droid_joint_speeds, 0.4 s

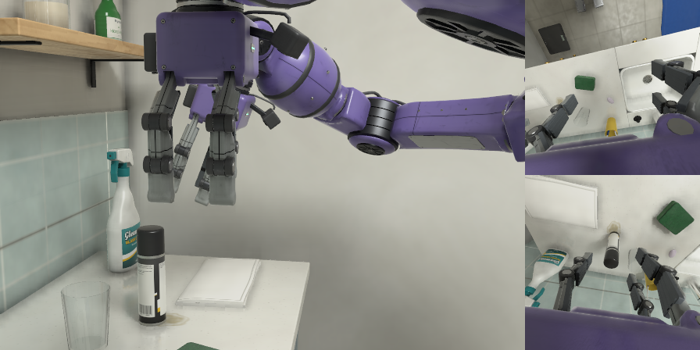R joints 92 61 -35 95 69 -103 46, 687 -198 245, 34 -1 -94, 1 100 0, 75. L joints 121 70 -68 97 -74 102 -122, 576 149 299, 0 0 -100, 0 100 0, 128. Torso joints 431. Camera 448 661 395, 15 -98 -15, -99 -15 1

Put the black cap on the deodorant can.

done
